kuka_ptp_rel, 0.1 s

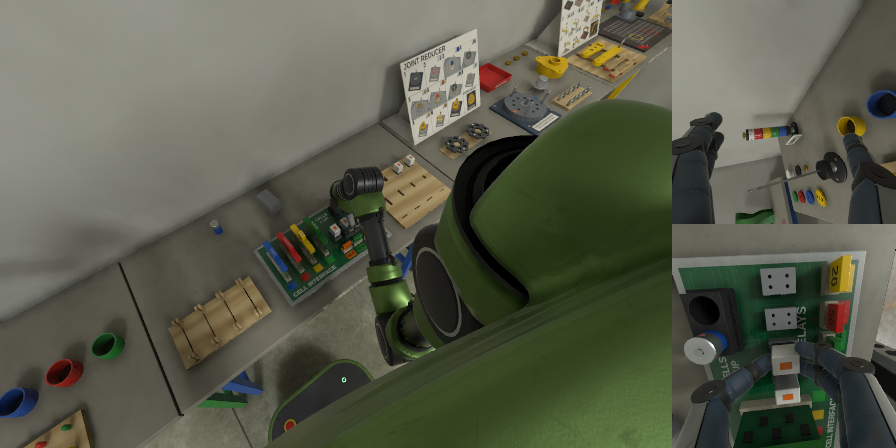R joints 24 -2 116 15 -82 156, 459 -358 60, -8 1 -100, -100 -4 8, 21, tips 0 -18 143, 12 20 146, -12 20 146. L joints 37 6 131 0 -109 0, 498 532 265, 75 55 -37, -29 -22 -93, 126, tips 0 75 145, 12 -74 147, -12 -74 147. Torso joints 654. Base. Head -37 57. Camera 87 -41 807, 43 -33 -84, -60 -80 0

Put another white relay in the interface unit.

R: GRIP(7.8)
R: SET_thumb({thumb_x 0.0, thumb_y -20.0, thumb_z 8.4})
R: SET_index({index_x 0.0, index_y 19.1, index_z 7.6})
R: SET_middle({middle_x 0.0, middle_y 20.3, middle_z 8.6})
L: PTP_REL {A1 0.01, A2 -0.05, A3 0.03, A4 0.01, A5 0.03, A6 -0.01}
